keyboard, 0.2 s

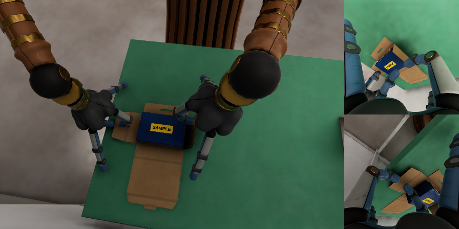R -205 695 248, 29 96 -4, 95 -30 -14, 19, tips 0 -20 163, 146 0 157, 0 19 162, -146 0 157. L 51 599 215, -27 96 4, 95 27 -14, 24, tips 0 22 163, 144 0 159, 0 -22 163, -146 0 157. Base. Camera 708, -3 93 38, 100 3 0

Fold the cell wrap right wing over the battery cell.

R> d3 r4 j1 x1
